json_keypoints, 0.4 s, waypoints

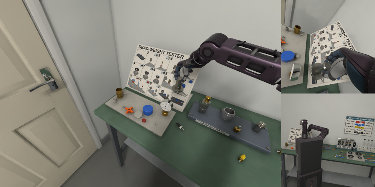R 570 -253 210, 0 1 -100, 98 19 0, 23, tips 13 22 104, 20 57 105, 5 58 105, -9 35 47, -18 35 43. Base. Head -7 40. Camera 136 -14 506, 76 -9 -64, -12 -99 0
{"arm": {"points": [570.0, -253.2, 329.7, 549.4, -256.5, 209.6, 591.3, -248.6, 209.8], "thumb": [12.9, 22.4, 104.2], "index": [20.2, 57.3, 105.4], "middle": [5.1, 57.8, 105.0], "ring": [-8.7, 35.4, 46.9], "little": [-18.3, 35.0, 42.8]}, "base": [0.0, 0.0, 0.000], "head": [-0.125, 0.690]}

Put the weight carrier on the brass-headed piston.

{"arm": {"points": [532.2, -366.7, 327.5, 518.5, -367.7, 207.5, 546.1, -365.1, 207.5], "thumb": [14.8, 41.1, 97.8], "index": [18.4, 45.9, 102.2], "middle": [4.9, 48.3, 101.6], "ring": [-8.9, 35.5, 46.7], "little": [-17.8, 34.2, 43.4]}, "base": [0.1, -0.1, 0.000]}
